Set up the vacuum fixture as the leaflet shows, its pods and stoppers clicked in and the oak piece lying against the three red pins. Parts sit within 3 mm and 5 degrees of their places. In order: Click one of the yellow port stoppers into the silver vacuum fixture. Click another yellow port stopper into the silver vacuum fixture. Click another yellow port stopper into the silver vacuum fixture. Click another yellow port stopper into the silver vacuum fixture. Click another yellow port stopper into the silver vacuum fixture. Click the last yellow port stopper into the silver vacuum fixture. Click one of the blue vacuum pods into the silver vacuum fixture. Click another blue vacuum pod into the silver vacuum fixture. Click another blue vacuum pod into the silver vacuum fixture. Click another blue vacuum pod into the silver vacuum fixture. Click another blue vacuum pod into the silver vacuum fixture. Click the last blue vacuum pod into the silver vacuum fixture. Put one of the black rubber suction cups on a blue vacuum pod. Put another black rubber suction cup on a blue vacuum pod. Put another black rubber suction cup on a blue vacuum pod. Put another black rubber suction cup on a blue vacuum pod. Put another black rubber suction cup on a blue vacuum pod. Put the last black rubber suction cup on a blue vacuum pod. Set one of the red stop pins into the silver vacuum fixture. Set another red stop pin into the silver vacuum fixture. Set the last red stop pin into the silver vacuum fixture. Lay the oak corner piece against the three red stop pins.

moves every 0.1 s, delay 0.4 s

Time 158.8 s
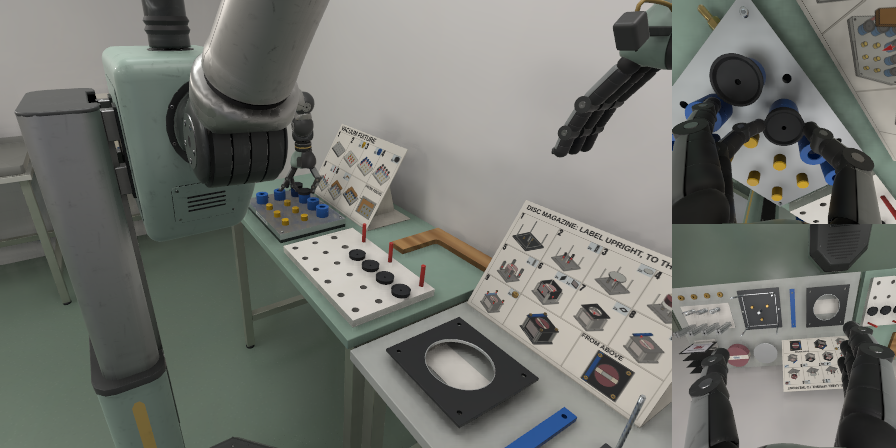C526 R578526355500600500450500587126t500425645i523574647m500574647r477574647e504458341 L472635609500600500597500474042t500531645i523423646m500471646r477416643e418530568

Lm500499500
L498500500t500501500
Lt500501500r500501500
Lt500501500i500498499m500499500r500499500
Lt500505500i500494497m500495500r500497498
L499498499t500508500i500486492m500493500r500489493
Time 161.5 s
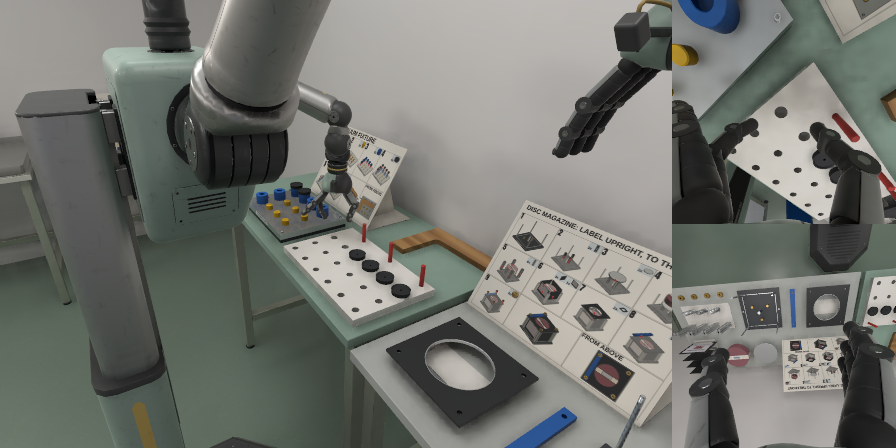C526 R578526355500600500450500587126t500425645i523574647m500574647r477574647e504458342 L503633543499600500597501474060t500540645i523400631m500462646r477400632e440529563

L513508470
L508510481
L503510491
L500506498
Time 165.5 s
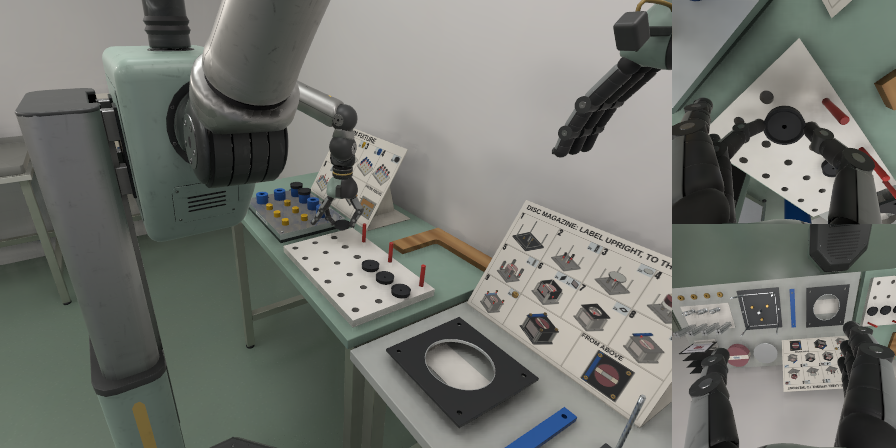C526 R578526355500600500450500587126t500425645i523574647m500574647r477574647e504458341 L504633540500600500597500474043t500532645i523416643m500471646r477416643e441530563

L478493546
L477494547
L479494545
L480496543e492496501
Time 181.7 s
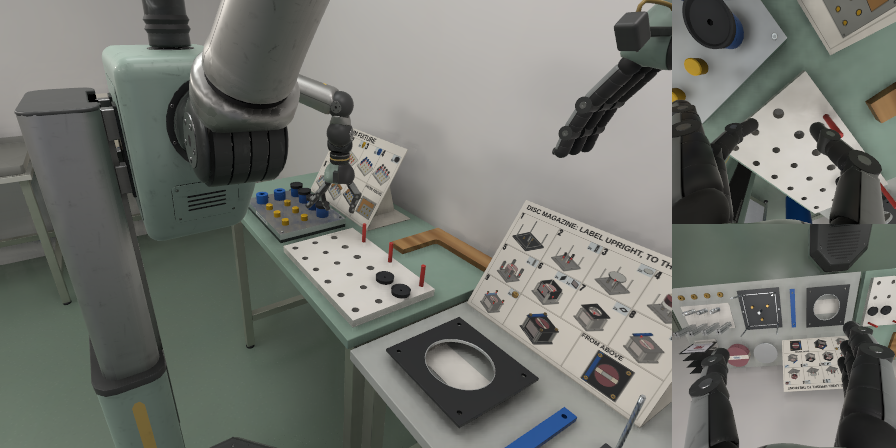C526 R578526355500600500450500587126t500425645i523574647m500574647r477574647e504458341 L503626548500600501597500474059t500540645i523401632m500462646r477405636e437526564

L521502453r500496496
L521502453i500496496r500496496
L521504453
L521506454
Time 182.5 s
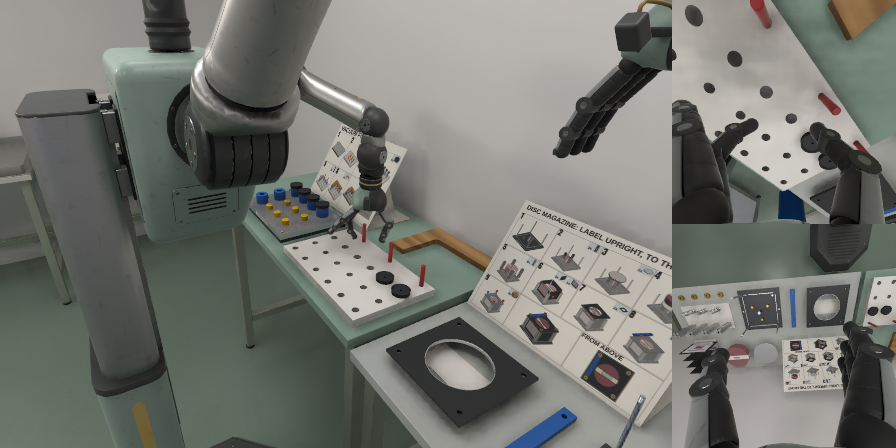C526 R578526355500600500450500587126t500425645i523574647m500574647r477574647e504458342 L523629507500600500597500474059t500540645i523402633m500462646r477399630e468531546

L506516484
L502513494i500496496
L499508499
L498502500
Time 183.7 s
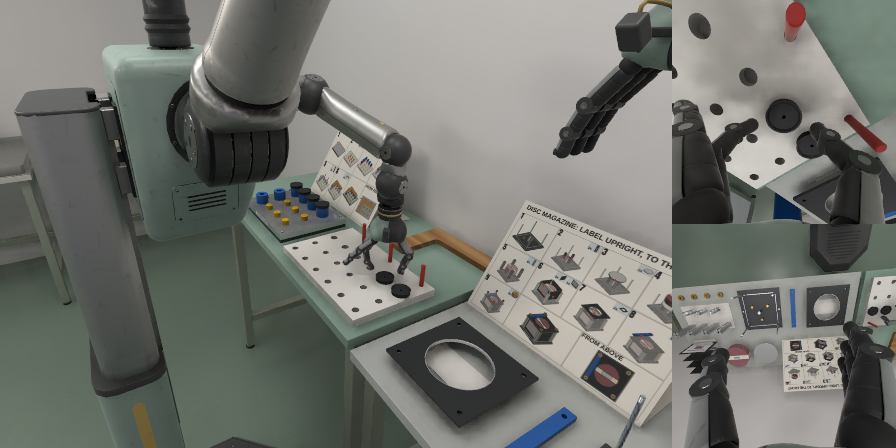C526 R578526355500600500450500587126t500425645i523574647m500574647r477574647e504458341 L534640484500600500597500474059t500540645i523403634m500462646r477398629e483538528

hold
L498507499i500496496
L498514499
L498514499i500496497
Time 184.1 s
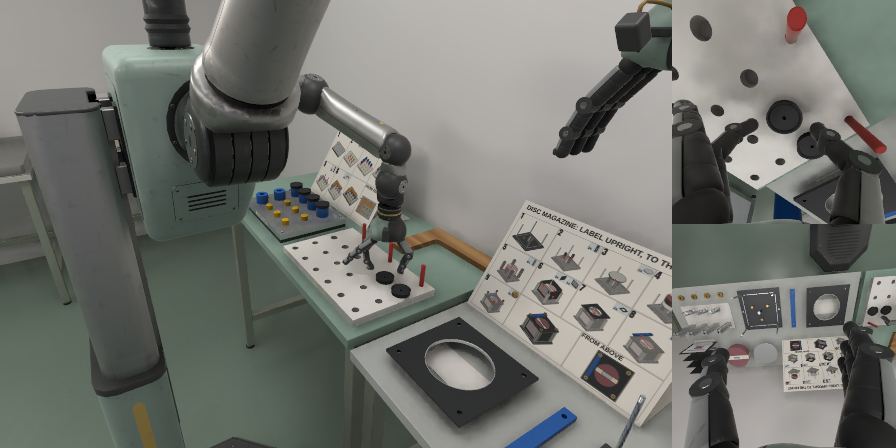C526 R578526355500600500450500587126t500425645i523574647m500574647r477574647e504458341 L533640484500600500597500474059t500540645i523402634m500462646r477398629e483538528

L499509500t500498500i500497497m500502500
L498505500t500495500m500505500
L499502501
Lt500495500m500505500
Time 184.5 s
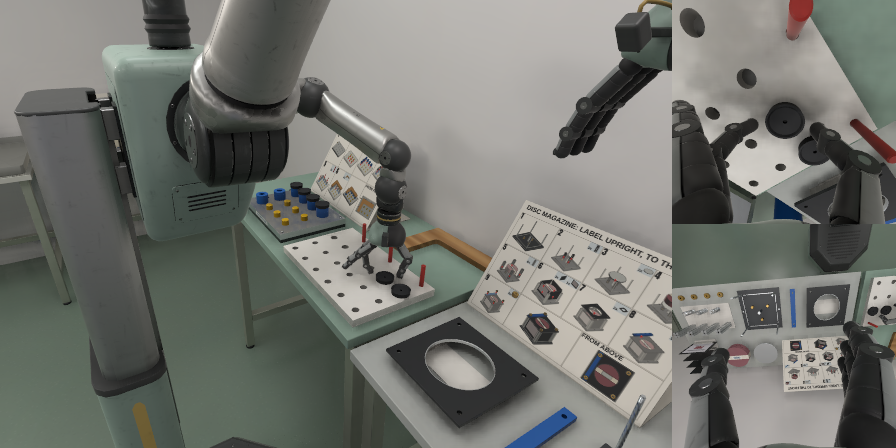C526 R578526355500600500450500587126t500425645i523574647m500574647r477574647e504458341 L533643484500600500596500474059t500540645i523401632m500462646r477398629e483540527

Lt500495500m500505500
Lt500495500
Lt500495500m500505500
Lt500499500m500501500
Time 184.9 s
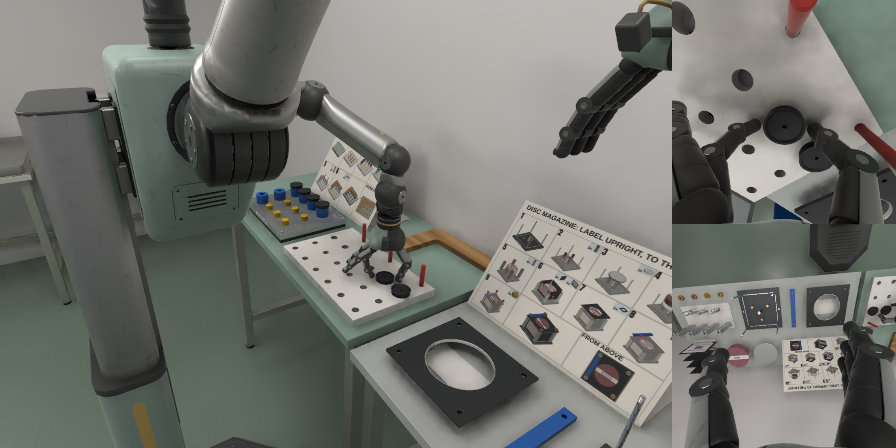C526 R578526355500600500450500587126t500425645i523574647m500574647r477574647e504458341 L533646484500600500597500474053t500537645i523398629m500466646r477398629e483542526

L499499500t500495499i500502502m500510498r500502502
L499493500t500489497i500505504m500519495r500505504
L498485501t500485496i500506505m500524493r500506505
L494477507i500506505r500506505
L489474514t500484496i500506505m500523493r500506505
L481476527i500507505r500507505
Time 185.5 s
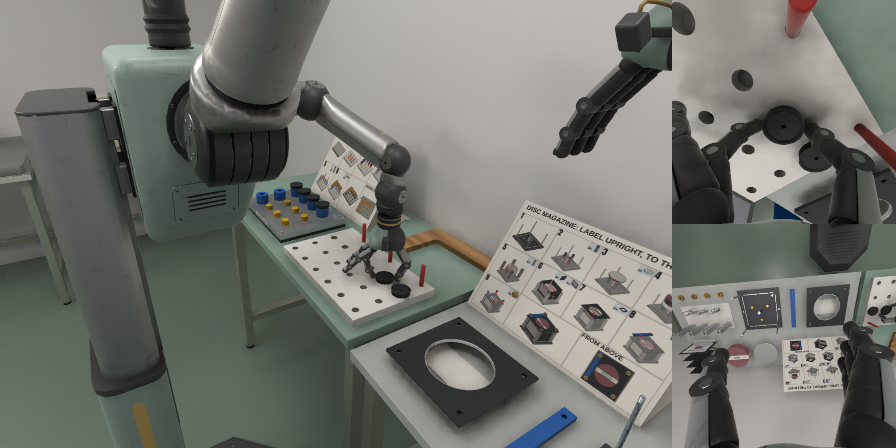C526 R578526355500600500450500587126t500425645i523574647m500574647r477574647e504458341 L533646484500600500597500474045t500532645i523398629m500469646r477398629e483542526

L473483538i500507504r500507504
L469489545i500507504r500507504
L468494547i500507504r500507504
L468497548i500507504r500507504
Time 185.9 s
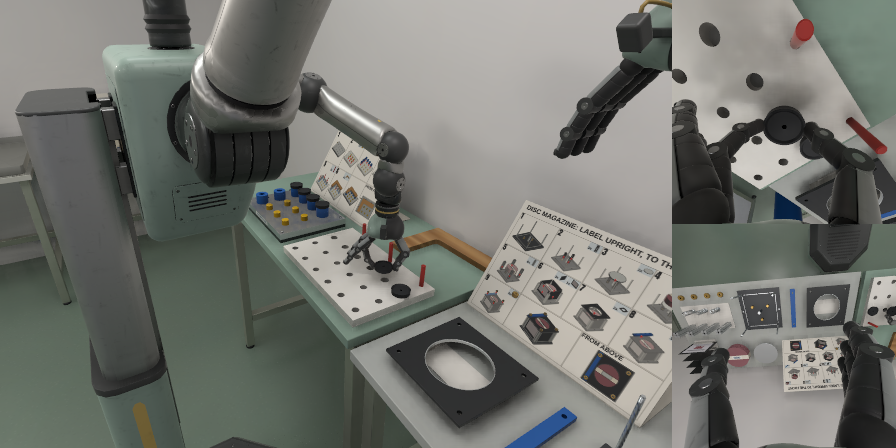C526 R578526355500600500450500587126t500425645i523574647m500574647r477574647e504458341 L532638487501600500597500474043t500532644i523405635m500471646r477405635e481537531

L469498546i500507504r500507504
L468498547i500507503r500507503e461492526
L468498547
L468498547
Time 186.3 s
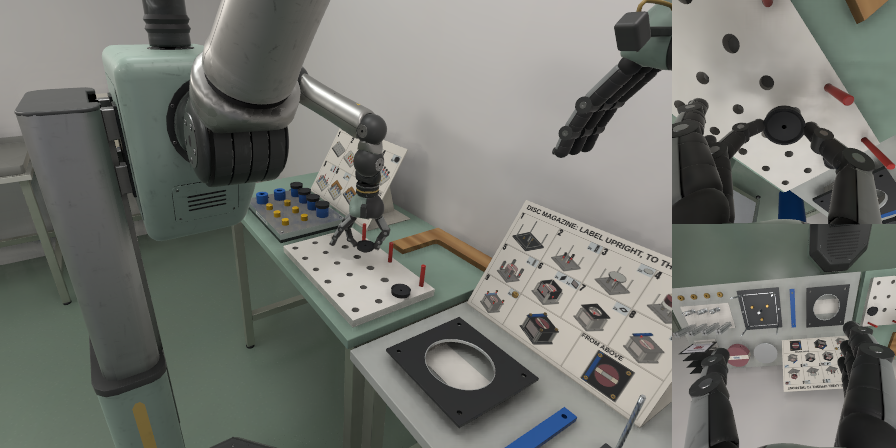C526 R578526355500600500450500587126t500425645i523574647m500574647r477574647e504458341 L521633502501600500597500474043t500531644i523412640m500471646r477413640e467532547

L467499547
L468498546
L468497547
L468497546
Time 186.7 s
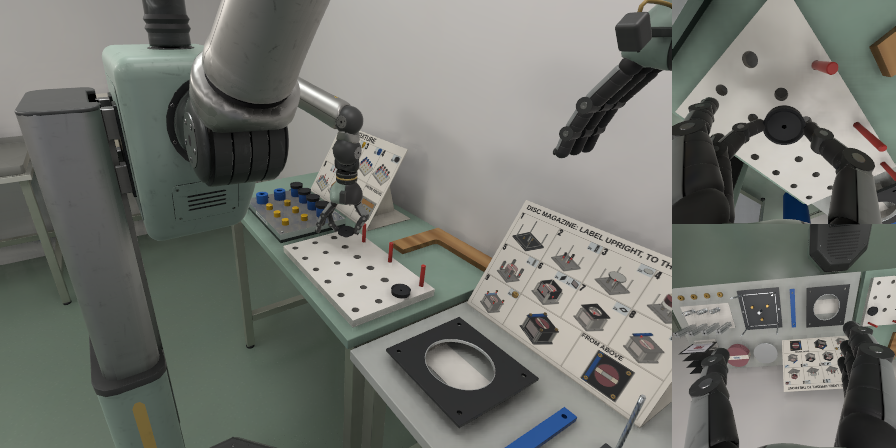C526 R578526355500600500450500587126t500425645i523574647m500574647r477574647e504458341 L506632525500600500597500474043t500531644i523422645m500471646r477422645e449529559

L468498546
Re502501502 L469499545e468496504
L469499546
L469498546
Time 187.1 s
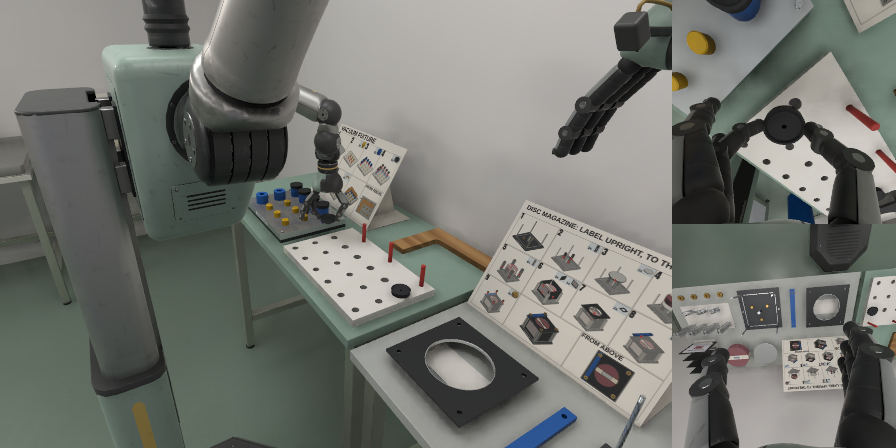C526 R578526355500600500450500587126t500425645i523574647m500574647r477574647e504458341 L493631546500600500596500474043t500531644i523423645m500471646r477423645e429528566

L469498545
L469498546
L469498546
L469497545
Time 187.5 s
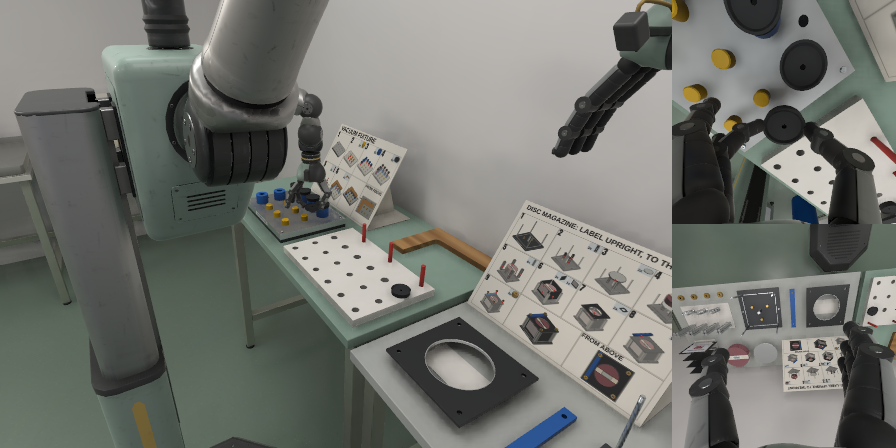C526 R578526355500600500450500587126t500425645i523574647m500574647r477574647e504458341 L479631566500600500596500474043t500531644i523423645m500471646r477423645e413527569

L468497546
L469498544
L471498542e499497499
L475499536
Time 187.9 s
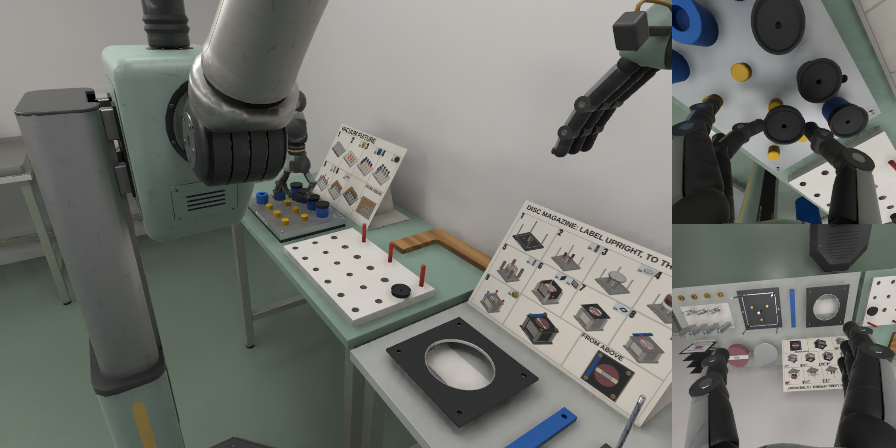C526 R578526355500600500450500587126t500425645i523574647m500574647r477574647e504458341 L467630586500600500596500474043t500531644i523423645m500471646r477423645e402528568

L481499528
L487502518501500501500
L494503510
L498503503
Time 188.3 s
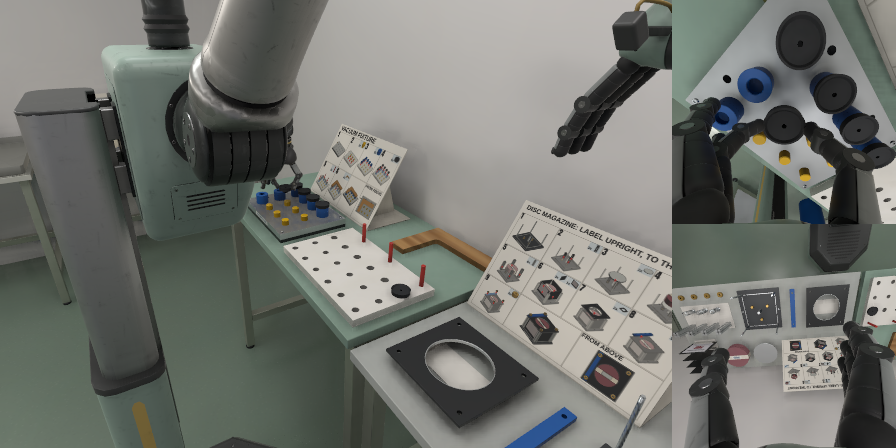C526 R578526356500600500450500587126t500425645i523574647m500574647r477574647e504458341 L453630606500600500597500474043t500531644i523423645m500471646r477423645e398528568

hold
hold
hold
hold
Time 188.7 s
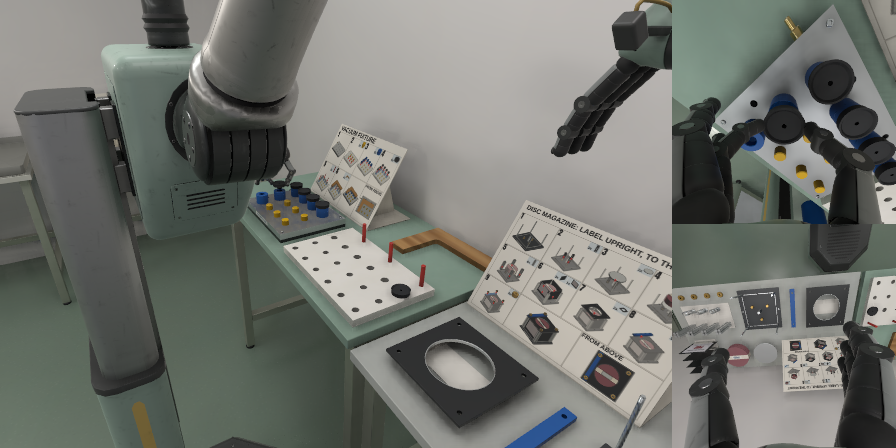C526 R578526356500600500450500587126t500425645i523574647m500574647r477574647e504458341 L448631615500600500596500474043t500531644i523423645m500471646r477423645e399528568

hold
L500499498
hold
L500498498
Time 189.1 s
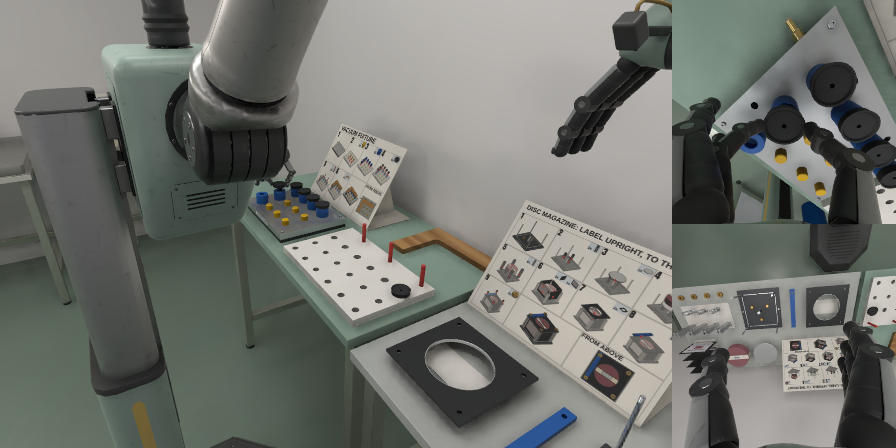C526 R578526356500600500450500587126t500425645i523574647m500574647r477574647e504458341 L447631615500600500597500474043t500531644i523423645m500471646r477423645e400528568

hold
hold
hold
L499500499
L499501498
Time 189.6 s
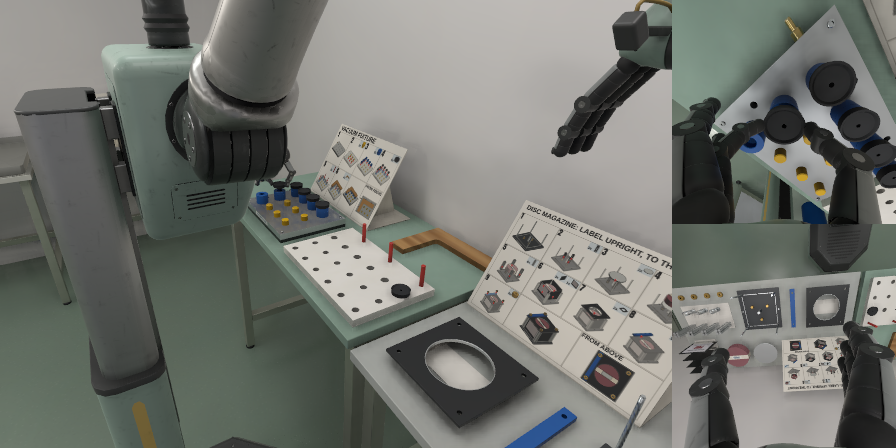C526 R578526356500600500450500587126t500425645i523574647m500574647r477574647e504458341 L448631615500600500597501474043t500531644i523423645m500471646r477423645e399528568

L498502498
L499502499
L499502499
L500502499
L499503499
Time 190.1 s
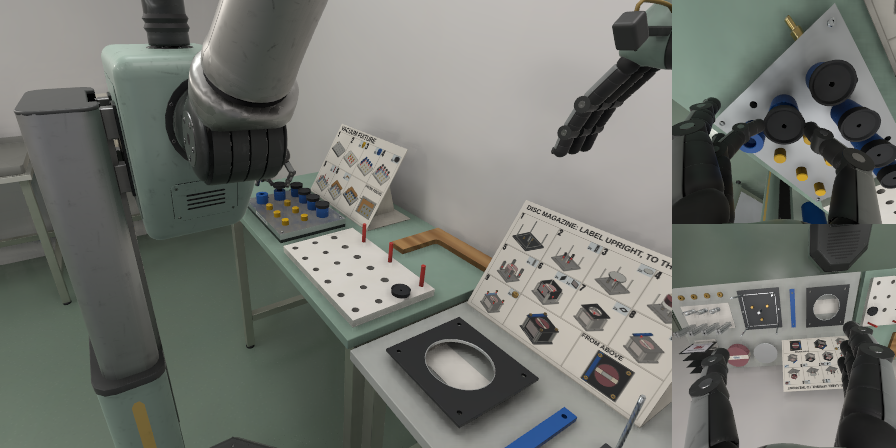C526 R578526356500600500450500587126t500425645i523574647m500574647r477574647e504458341 L448632615500600500597501474043t500531644i523423645m500471646r477423645e399528568

L499503499
L499503499
L499502499
L499502499
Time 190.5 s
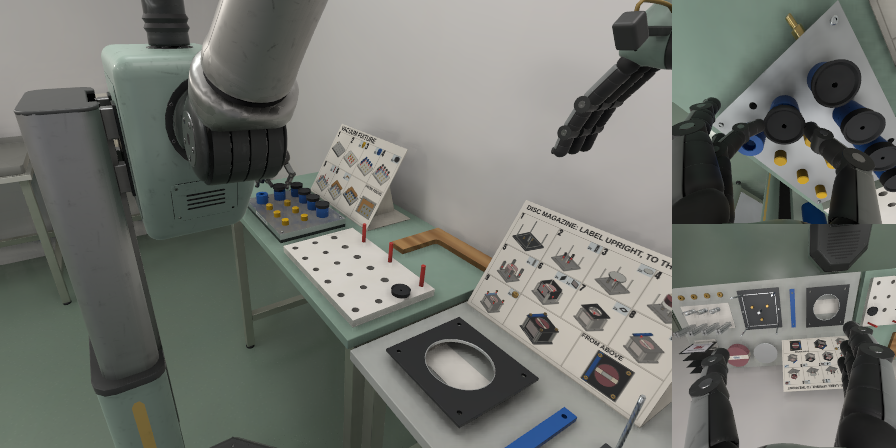C526 R578526356500600500450500587126t500425645i523574647m500574647r477574647e504458341 L447633615500600500597500474043t500531644i523423645m500471646r477423645e400529568

L500503499
hold
L499501499
hold
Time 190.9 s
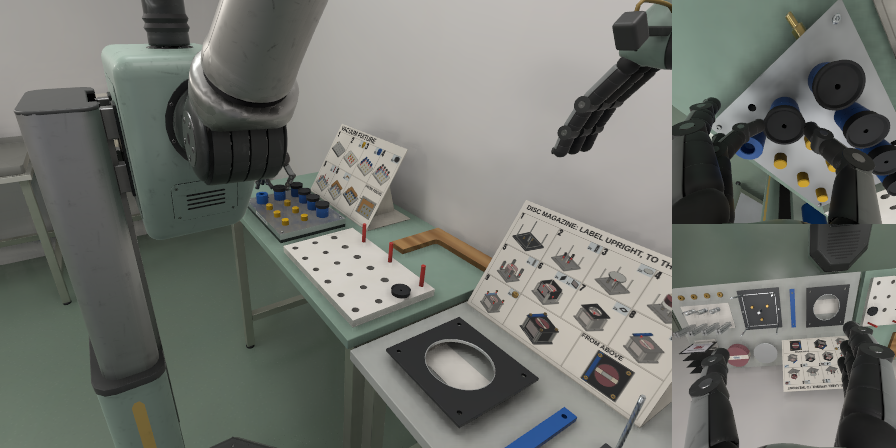C526 R578526356500600500450500587126t500425645i523574647m500574647r477574647e504458341 L447635615500600500597500474043t500531644i523423645m500471646r477423645e400529568

hold
L499500499t500492499m500512498
Lt500501500m500501500
Lm500499500
hold
Lt500501500
Li500498499m500499500r500498499
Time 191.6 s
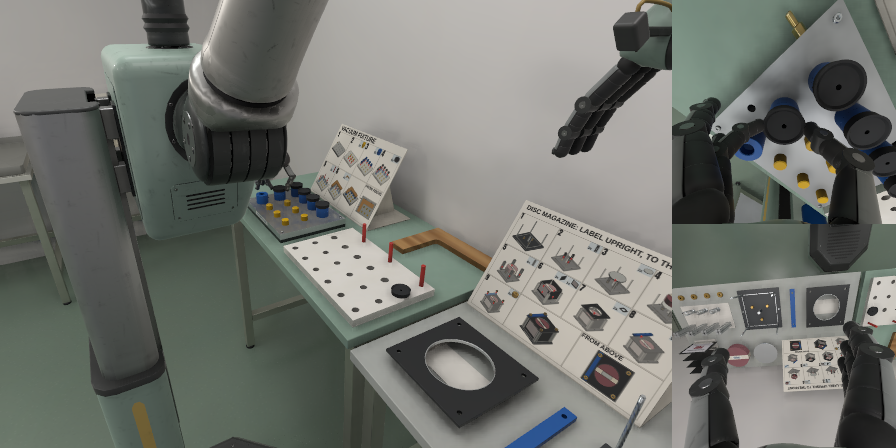C526 R578526355500600500450500587126t500425645i523574647m500574647r477574647e504458341 L447635615500600501597500474045t500532645i523423645m500470646r477423645e400530568

Lt500505500i500497499m500495500r500497499
L500497499t500508500i500486493m500492500r500486493
L500491498t500506500i500483491m500494500r500483491
L501484496i500484490r500484490
L507481487t500501500i500489492r500489492
L515483476r500495496
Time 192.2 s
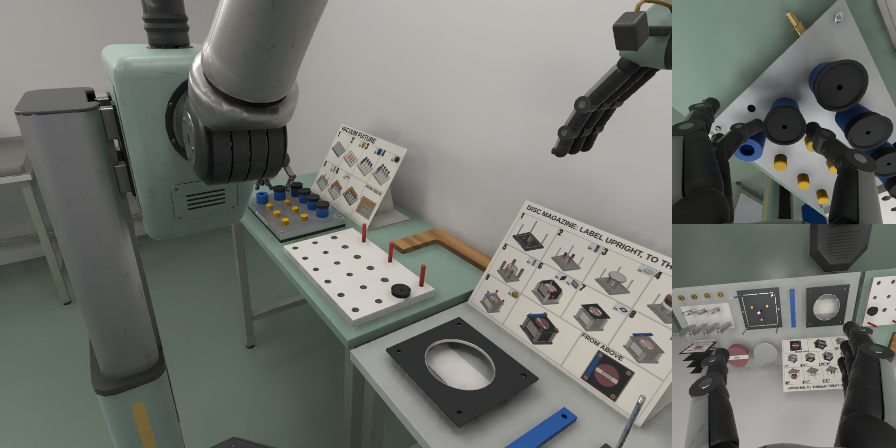C526 R578526356500600500450500587126t500425645i523574647m500574647r477574647e504458341 L447636615500600500597501474049t500534645i523421644m500468646r477421644e400530568

L523487465r500496497
L527492457i500496497r500496496
L530497453
L531500451r500496496e514497502
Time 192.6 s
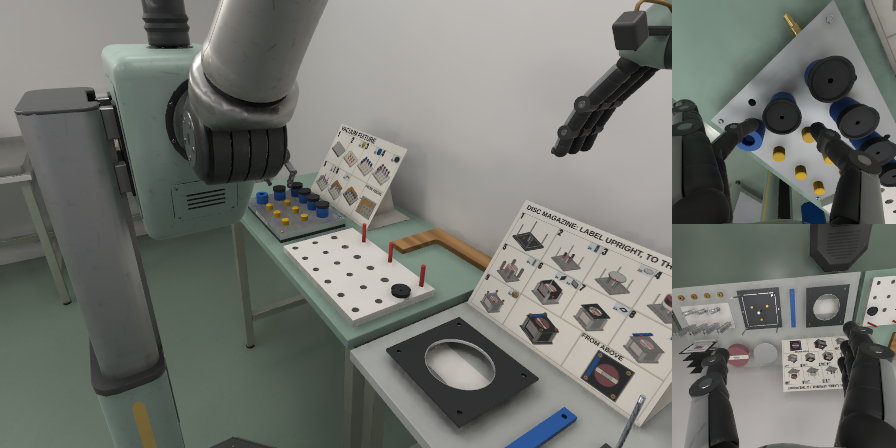C526 R578526356500600500450500587126t500425645i523574647m500574647r477574647e504458341 L449631612500600500597500474060t500540645i523403634m500462646r477403634e398528568

L530501452i500498498r500496496e518497502
L529502453r500496496e522499502
L528504454e525500502
L530504453i500497497
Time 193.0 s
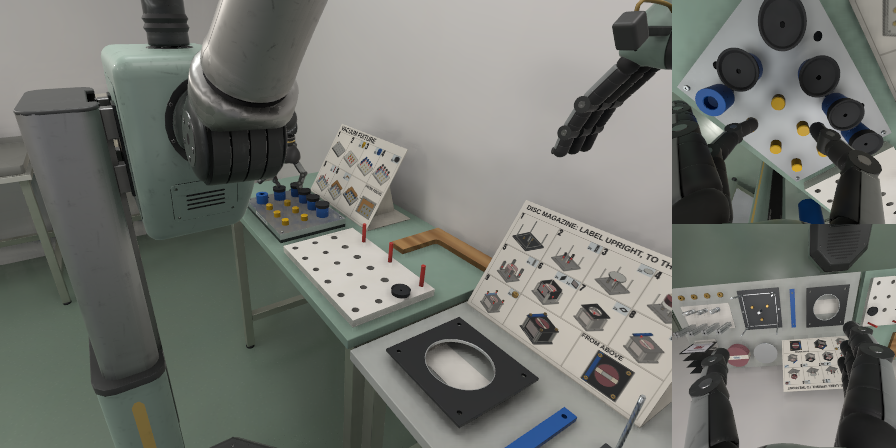C526 R578526356500600500450500587126t500425645i523574647m500574647r477574647e504458341 L460627595500600501597501474060t500540645i523399631m500462646r477401632e398527568

L529504454
L529503453
L529504452499500499500
L529503453e540502495
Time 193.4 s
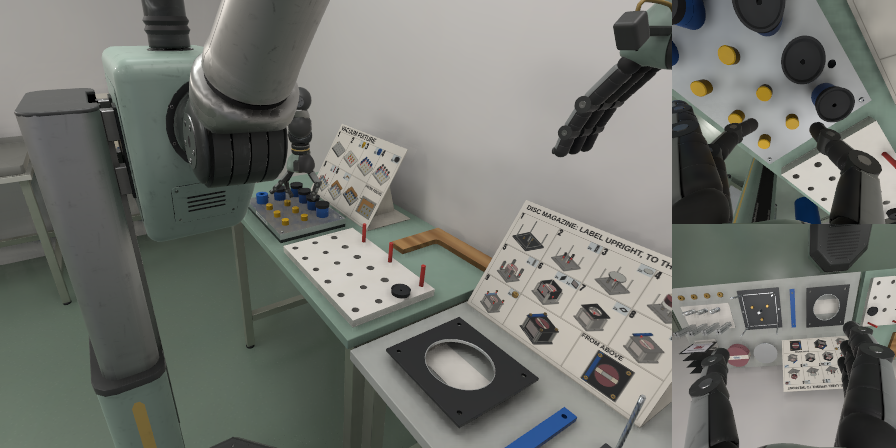C526 R578526356500600500450500587126t500425645i523574647m500574647r477574647e504458342 L474628575500600501597501474060t500540645i523400631m500462646r477401632e407526569

Re502500502 L529503453e543501491
L530503453r500496496
L528503454
L529502454
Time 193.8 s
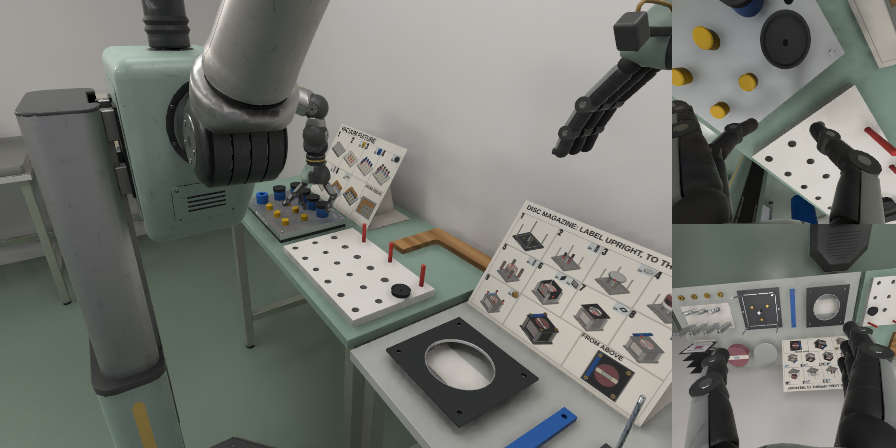C526 R578526355500600500450500587126t500425645i523574647m500574647r477574647e504458341 L487630554500600501597500474060t500540645i523400631m500462646r477401633e422528568

L529504454
L530504454r500496496
L530503452e546505472
L529503452
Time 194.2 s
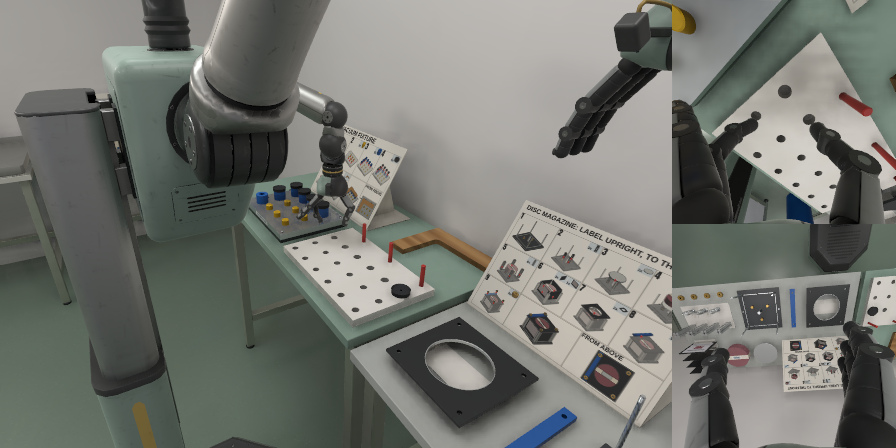C526 R578526355500600500450500587126t500425645i523574647m500574647r477574647e504458341 L500632534500600500597500474060t500540645i523400631m500462646r477401633e440529563

L529504453r500496496
L529505453
L529504454
L529503455r500496496
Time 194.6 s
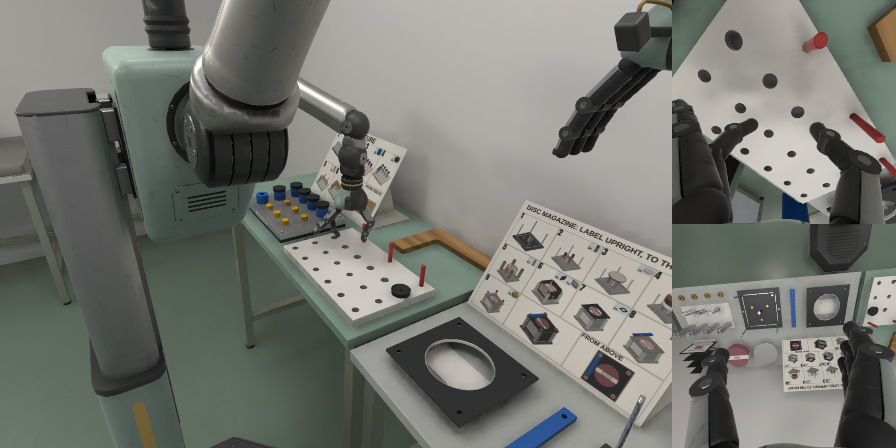C526 R578526355500600500450500587126t500425645i523574647m500574647r477574647e504458341 L513634514500600500597500474060t500540645i523400631m500462646r477402633e459532553

L529503455
L529503456
L525502462r500494494e524500457
L518503470e518494463
